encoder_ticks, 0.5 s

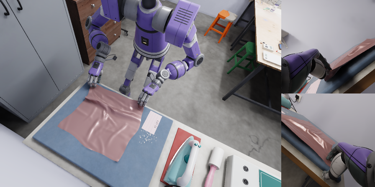R joints 13 47 -31 139 -9 -60 52, 382 -153 828, 28 5 -96, 95 14 29, 42, tips 15 19 124, 21 74 125, 4 78 125, -12 75 121. L joints -10 30 -15 134 -54 -24 70, 383 157 857, 69 -10 -72, -71 10 -69, 0, tips 10 -48 121, 20 -52 125, 2 -57 126, -12 -49 122. Torso joints 430. Camera 809 266 1563, -56 -16 -81, -44 89 13
2201,2582,1698,3629,1943,1363,2639,42,15,19,124,21,74,125,4,78,125,-12,75,121,1932,2389,1878,3568,1434,1778,2839,0,10,-48,121,20,-52,125,2,-57,126,-12,-49,122,430

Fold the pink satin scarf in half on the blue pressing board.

2092,2558,1717,3602,1740,1492,2726,0,18,52,114,20,55,120,4,67,122,-12,70,121,1933,2391,1878,3568,1437,1775,2838,0,20,-77,103,20,-30,114,4,-44,119,-12,-49,122,430
